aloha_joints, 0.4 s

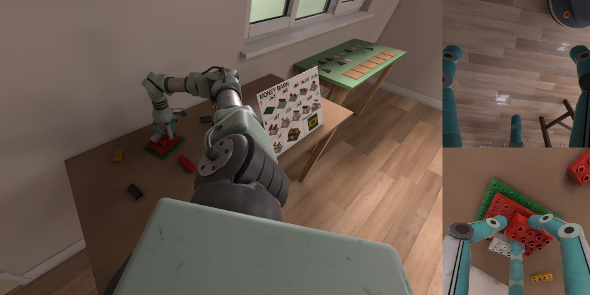R joints 48 76 -58 72 -125 94 75, 404 -626 834, 0 0 -100, 33 94 0, 33, tips 0 -23 147, 22 15 147, -21 13 148. L joints 110 39 66 113 -70 -115 -28, 51 607 1086, 0 0 -100, 0 -100 0, 142, tips 0 82 147, 71 -41 147, -71 -41 147. Torso joints 368. Base. Head -78 47. Camera 41 -78 1402, 14 -66 -73, -98 -21 0
[1.917, 0.676, 1.158, 1.972, -1.228, -2.005, -0.481, 1.00, 0.000, 0.082, 0.147, 0.071, -0.041, 0.147, -0.071, -0.041, 0.147, 0.836, 1.328, -1.005, 1.253, -2.174, 1.642, 1.302, 0.23, 0.000, -0.023, 0.147, 0.022, 0.015, 0.147, -0.021, 0.013, 0.148, 0.368, 0.000, 0.000, 0.000, -1.357, 0.824]

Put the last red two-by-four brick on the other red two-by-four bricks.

[1.917, 0.676, 1.158, 1.972, -1.228, -2.005, -0.481, 1.00, 0.000, 0.082, 0.147, 0.071, -0.041, 0.147, -0.071, -0.041, 0.147, 0.797, 1.331, -0.973, 1.152, -2.028, 1.589, 1.129, 0.13, 0.000, -0.023, 0.147, 0.011, 0.012, 0.144, -0.010, 0.011, 0.144, 0.368, 0.000, 0.000, 0.000, -1.357, 0.824]
